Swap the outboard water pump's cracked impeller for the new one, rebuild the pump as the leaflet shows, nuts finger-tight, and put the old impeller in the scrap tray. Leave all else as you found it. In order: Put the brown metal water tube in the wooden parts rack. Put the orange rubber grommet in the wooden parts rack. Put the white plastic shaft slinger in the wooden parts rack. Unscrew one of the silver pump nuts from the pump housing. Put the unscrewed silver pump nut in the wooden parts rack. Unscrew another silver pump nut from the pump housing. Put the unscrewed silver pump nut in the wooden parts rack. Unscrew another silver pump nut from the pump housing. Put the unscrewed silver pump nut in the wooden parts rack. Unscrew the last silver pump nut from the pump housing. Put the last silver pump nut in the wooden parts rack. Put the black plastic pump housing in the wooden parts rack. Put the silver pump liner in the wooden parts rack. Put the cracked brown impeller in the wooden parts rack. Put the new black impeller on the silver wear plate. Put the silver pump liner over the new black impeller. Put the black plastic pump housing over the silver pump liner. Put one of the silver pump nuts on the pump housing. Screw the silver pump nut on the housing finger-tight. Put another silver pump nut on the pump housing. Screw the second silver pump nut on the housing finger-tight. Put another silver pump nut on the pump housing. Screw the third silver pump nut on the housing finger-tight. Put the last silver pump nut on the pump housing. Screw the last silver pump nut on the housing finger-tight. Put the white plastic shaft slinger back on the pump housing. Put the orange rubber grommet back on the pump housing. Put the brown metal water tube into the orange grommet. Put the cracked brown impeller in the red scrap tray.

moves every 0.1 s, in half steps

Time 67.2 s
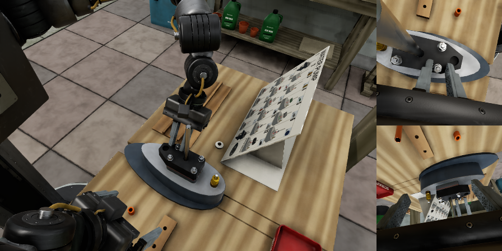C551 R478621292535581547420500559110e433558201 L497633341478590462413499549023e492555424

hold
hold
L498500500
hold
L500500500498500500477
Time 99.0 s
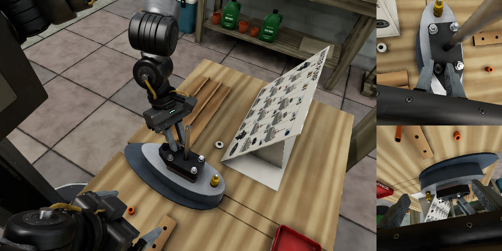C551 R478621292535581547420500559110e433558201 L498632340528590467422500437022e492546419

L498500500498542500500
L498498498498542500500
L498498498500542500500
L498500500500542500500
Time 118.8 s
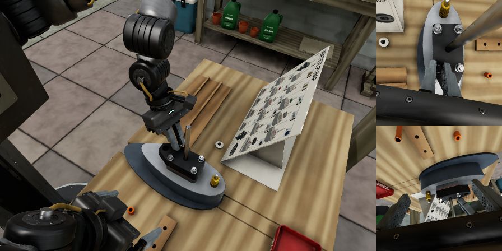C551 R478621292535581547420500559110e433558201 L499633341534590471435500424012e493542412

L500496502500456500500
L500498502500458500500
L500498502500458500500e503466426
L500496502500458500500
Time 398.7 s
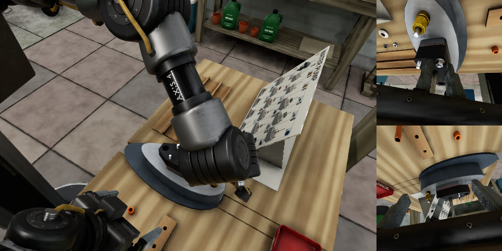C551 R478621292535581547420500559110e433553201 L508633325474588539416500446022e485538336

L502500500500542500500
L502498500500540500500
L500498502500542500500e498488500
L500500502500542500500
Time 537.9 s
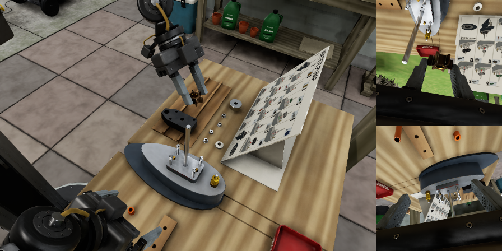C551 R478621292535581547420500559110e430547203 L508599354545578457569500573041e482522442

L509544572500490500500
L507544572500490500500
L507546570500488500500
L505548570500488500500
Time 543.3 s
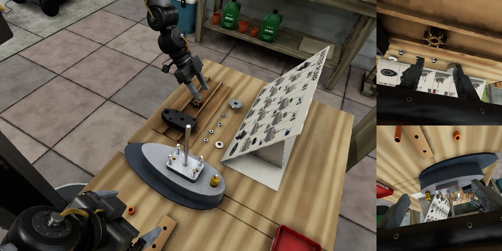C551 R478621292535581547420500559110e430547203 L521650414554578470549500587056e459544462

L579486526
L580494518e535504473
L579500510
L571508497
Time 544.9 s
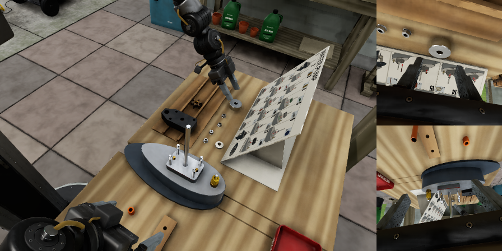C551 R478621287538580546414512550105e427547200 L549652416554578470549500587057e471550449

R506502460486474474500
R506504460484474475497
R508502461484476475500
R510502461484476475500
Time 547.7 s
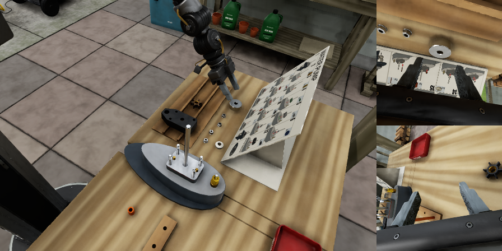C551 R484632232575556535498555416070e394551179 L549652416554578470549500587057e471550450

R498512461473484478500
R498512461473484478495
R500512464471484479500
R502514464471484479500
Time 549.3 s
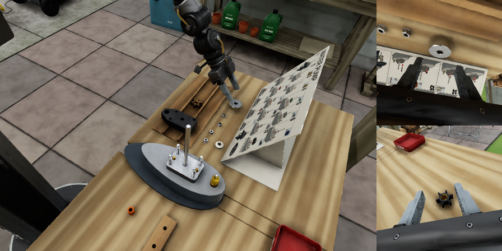C551 R489649212585543530534500406054e396566186 L549652416554578470549500587057e471550450

R508514501500496500500
R518528503500490500503
R522542503500486500500
R522546503500486500500
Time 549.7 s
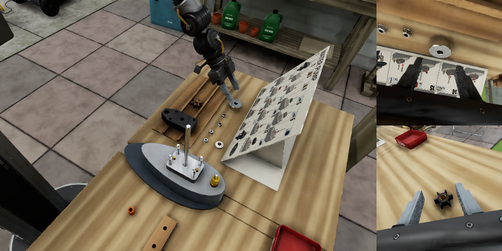C551 R492653213583543535539500408057e399571191 L549652416554578470549500587057e471550450

R515546506500486500495
R509538507500488500500
R503524505
hold
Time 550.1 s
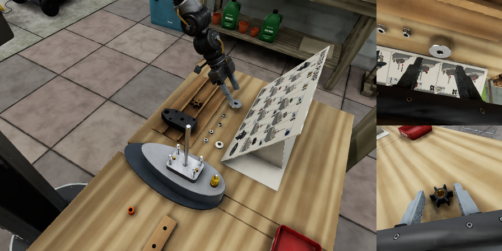C551 R494661214580543542546500411052e403580199 L549652416554578470549500587057e471550450

hold
hold
hold
hold
R500504498500500500503
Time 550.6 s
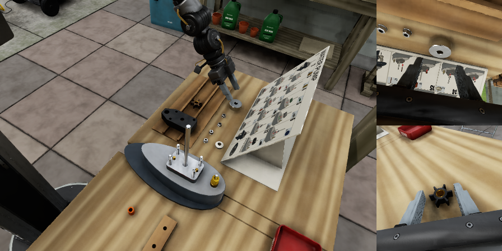C551 R494661214580543542546500411052e403580199 L549652416554578470549500587057e471550450

R500508498500500500497
R500510500
R498508500
hold
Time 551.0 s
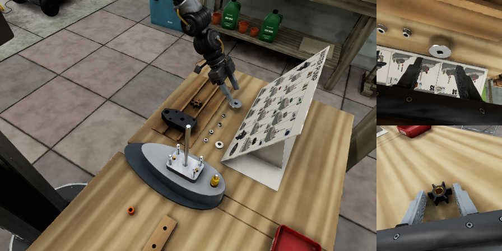C551 R494663214580543542546500411049e403582201 L549652416554578470549500587057e471550450

hold
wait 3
R502502500
R504502501
R504502501
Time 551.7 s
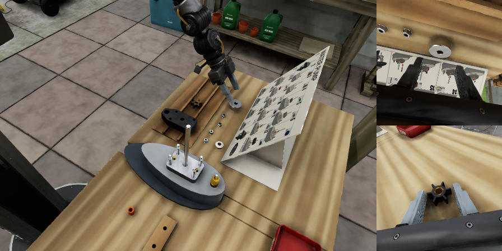C551 R495663214580543542546500411049e403582202 L549652416554578470549500587057e471550450

hold
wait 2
R500500500500500500460
R500500500500500500460
R500500502500500500460
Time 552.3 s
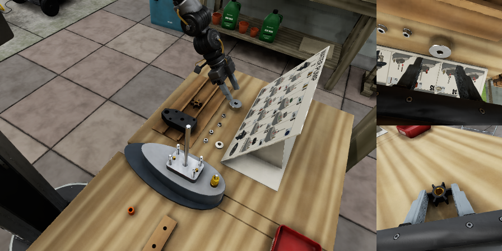C551 R495663214580543542546500411042e403583202 L549652416554578470549500587057e471550450

R500500500500500500460
R500500500500500500490
R500500500500500500490
R500500500500500500490
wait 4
R498482500
R498464500
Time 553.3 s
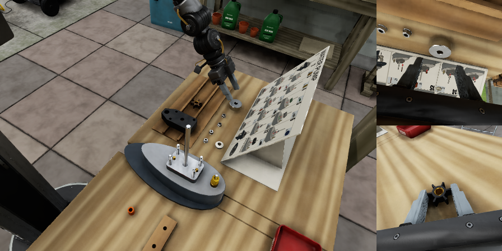C551 R495663214580543542546500411041e403582201 L549652416554578470549500587057e471550450

R500444498
R500434500500502500500
R499424504
R498420516
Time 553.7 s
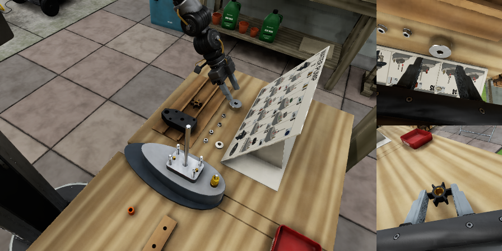C551 R495650214581543540545500410041e401568190 L549652416554578470549500587057e471550450

R497426534500500500500
R498434552
R498444566500502500500
R499448573
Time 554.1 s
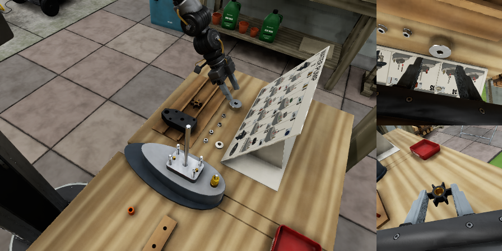C551 R494636223581543539544500410041e400557184 L549652416554578470549500587057e471550450

R496454578
R496458578500502500500
R496462580
R496460578
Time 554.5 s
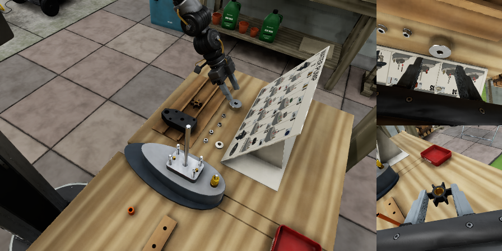C551 R494627239582543538542499409041e402554184 L549652416554578470549500587057e471550450

R494460578502500500500
R492462576
R493462572500502500500
R493458572
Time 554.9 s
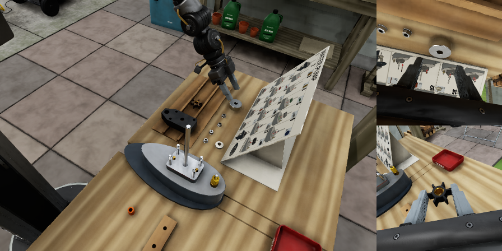C551 R493619254582543538542500409041e406553185 L549652416554578470549500587057e471550450

R494458576500502500500
R494460578
R494462580500502500500e542502531
R494462576
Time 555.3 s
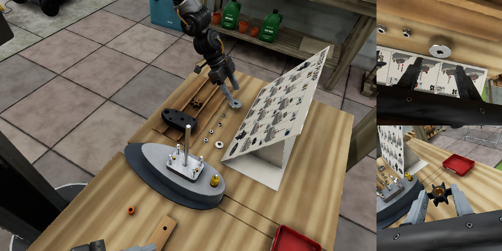C551 R492611270582543536540500409041e412554190 L549652416554578470549500587057e471550449

R496460578500502500500
R496460578
R498458577500502500500e552500544
R498458577
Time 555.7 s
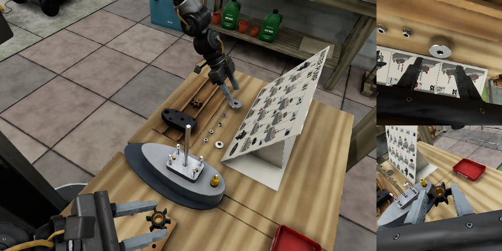C551 R491603286583543535539500408041e422554197 L549652416554578470549500587057e471550449

R500464579500502500500
R504470582
R506480582500502500500e554506569
R508486582500504500500
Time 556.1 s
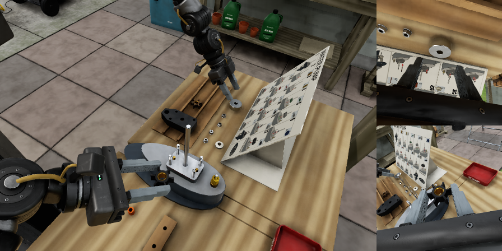C551 R492597302583543534538500408041e433555209 L549652416554578470549500587057e471550450

R507492584
R507492586
R506494582500502500500
R505496574
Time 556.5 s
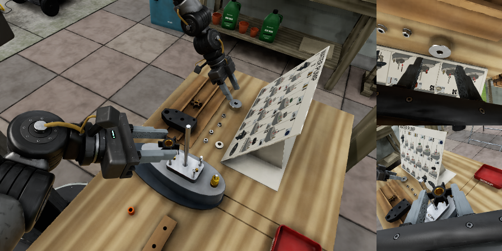C551 R494596319584543533536500407041e441558225 L549652416554578470549500587057e471550450

R502498563
R503496547
R502496527
R501498508
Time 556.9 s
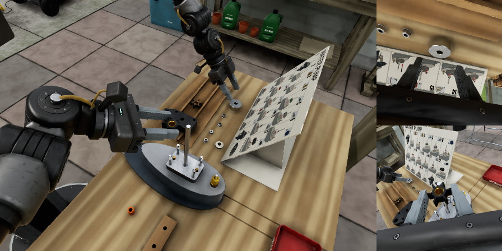C551 R495595329584544532536500407041e444562234 L549652416554578470549500587057e471550450

R500498500502500498500
hold
R498500500
hold
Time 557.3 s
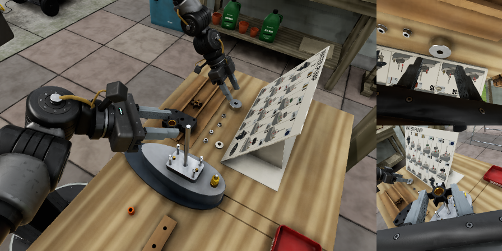C551 R495595329584543533536500407041e444560235 L549652416554578470549500587057e471550450

hold
R513500506
R528500512
R536498516
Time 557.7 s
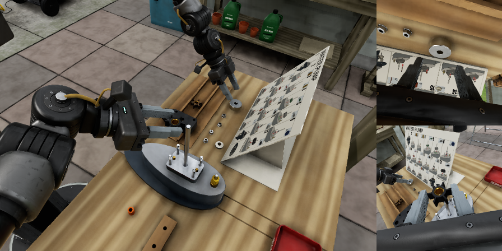C551 R497595331584543532536500407041e444562236 L549652416554578470549500587057e471550450

R534498513
R523500510e494516513
R514502504
R508502501
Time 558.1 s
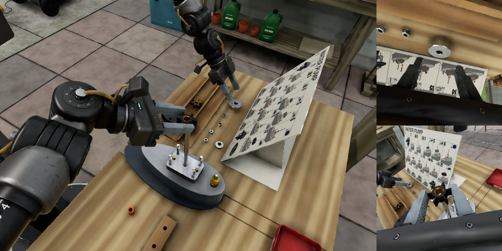C551 R503595333584543533536500407041e443564238 L549652416554578470549500587057e471550449

R506504501
R504504503
hold
hold
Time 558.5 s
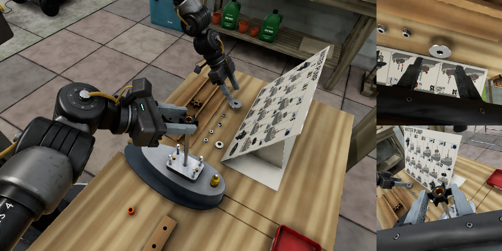C551 R504596333584543533536500407041e444564239 L549652416554578470549500587057e471550449

hold
hold
hold
R498504498
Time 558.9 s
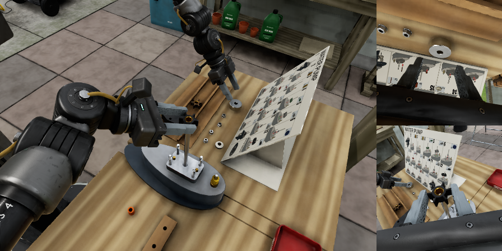C551 R504596333584543533536500407041e444564239 L549652416554578470549500587057e471550449

R498508498
R500510498
R500508500
R500506500
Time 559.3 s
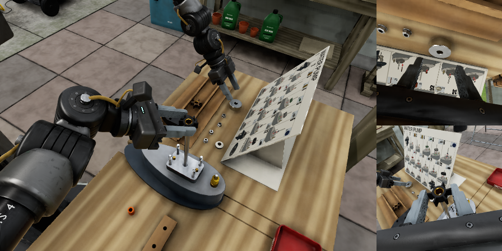C551 R504598333584543533536500407041e444564239 L549652416554578470549500587057e471550449

R500504500
R500504500
R498504500
R498504500
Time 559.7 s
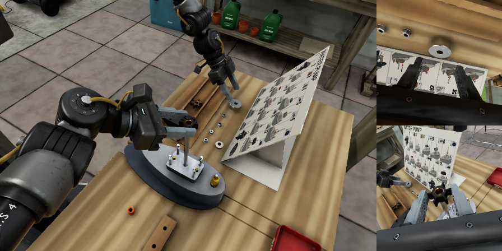C551 R504599333584543532536500407041e444564239 L549652416554578470549500587057e471550449

R498504500
hold
hold
hold
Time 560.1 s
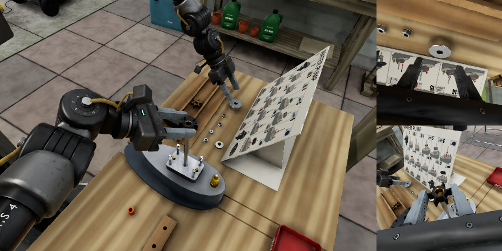C551 R504599333584543532536500407041e444564239 L549652416554578470549500587057e471550449

R498514502
R498530502
R498544500
R498550500
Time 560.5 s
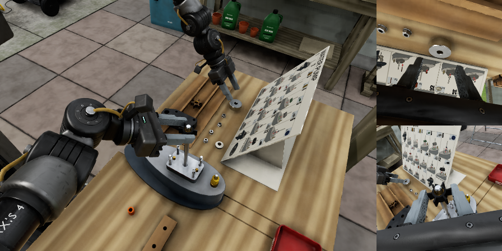C551 R504606333584543532536500407041e444564241 L549652416554578470549500587057e471550449

R498552498
R498554498
R498552498
R498548498
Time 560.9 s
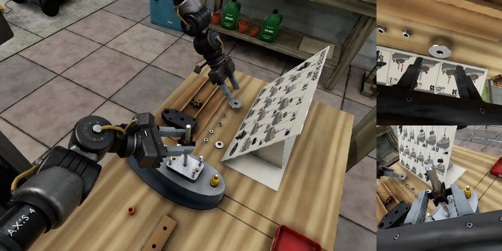C551 R504616333584543533536500407041e443567243 L549652416554578470549500587057e471550449

R498548498
R498550498
R498548498
R500538500
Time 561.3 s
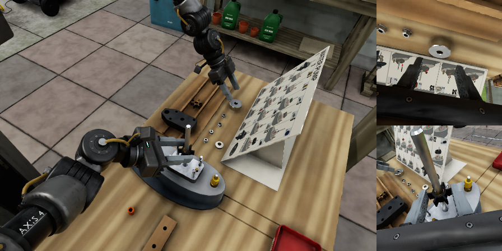C551 R504626333584543533536500407041e442571246 L549652416554578470549500587057e471550449

R500524500
hold
hold
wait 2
R500504498
